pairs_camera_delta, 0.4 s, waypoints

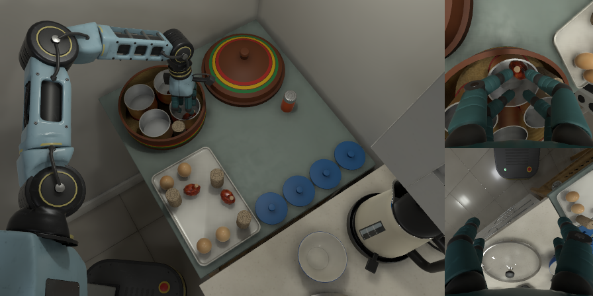R -41 371 712, 0 38 92, 8 -92 38, 112, tips 19 -66 131, 19 66 131, -19 66 131, -19 -66 131. L -107 -125 1095, 3 56 83, -12 82 -56, 17, tips 18 16 131, 19 -16 132, -19 -14 130, -19 14 131. Base. Camera 1898, 0 -38 -93

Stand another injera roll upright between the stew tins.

R: position x=+0 y=+0 z=+0 rotation rx=+0.1 ry=+0.0 rz=+0.0 | L: position x=+0 y=-11 z=-25 rotation rx=-0.1 ry=-0.1 rz=+0.0 grip=+1 thumb thumb_x=+0 thumb_y=+0 thumb_z=+0 index index_x=+0 index_y=+0 index_z=+0 middle middle_x=+0 middle_y=-2 middle_z=+0 ring ring_x=+0 ring_y=+2 ring_z=+0 | base forward=+0 left=+0 turn_left=+0.0
